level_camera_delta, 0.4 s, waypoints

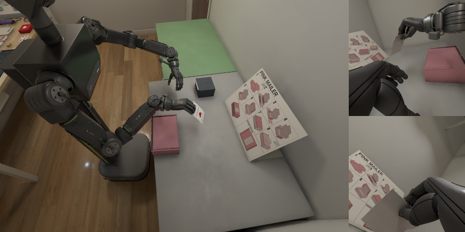R 81 677 499, 80 59 -15, 58 -81 -11, 0, tips 14 36 103, 18 44 104, 3 43 104, -10 41 101, -23 42 92. L -27 740 726, -27 85 -46, -62 21 76, 74, tips 12 4 104, 17 -83 105, 3 -82 105, -11 -83 102, -23 -82 89. Base. Camera 867, -2 83 56, 100 3 0

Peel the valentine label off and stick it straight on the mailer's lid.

R500500498500500500500t501521489i499484492m501494496r500500500l500501500 L499499499500500500499t500500500i500500500m500499500r500501500l500498499 B490464429
